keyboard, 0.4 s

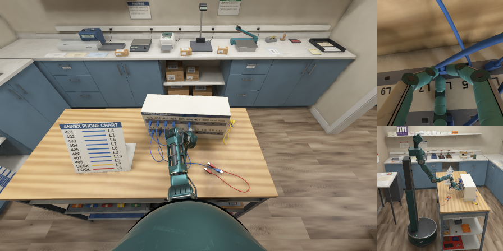R 7 727 527, 9 68 72, -75 -43 50, 12, tips 0 -11 156, 18 10 153, -11 6 152. Base. Head 0 50. Camera 807, 0 77 64, 100 0 0

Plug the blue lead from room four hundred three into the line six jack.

> f1 w5 x12
